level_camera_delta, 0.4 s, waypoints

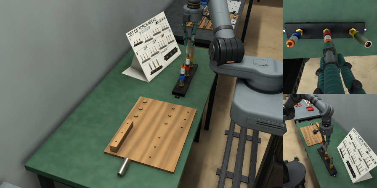R 257 661 1399, 0 100 0, -37 0 93, 27. Base. Camera 892, 0 58 82, 100 0 0

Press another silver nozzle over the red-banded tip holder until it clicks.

R500532500500500500474 B500500500
